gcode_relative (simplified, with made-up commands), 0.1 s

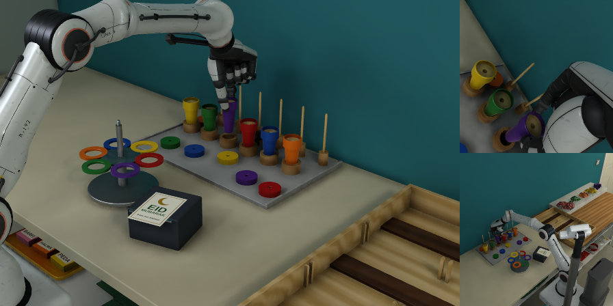R 828 91 142, 7 -6 -100, 89 46 3, 22, tips 22 37 176, 21 97 177, 9 64 89, -15 61 79, -31 60 72. Base. Camera -351 -1011 779, 66 61 -44, 68 -73 0

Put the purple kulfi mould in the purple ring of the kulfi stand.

G91 G1 X-0.8 Y0.0 Z2.3 A0.0 B0.0 C0.0 S6.8
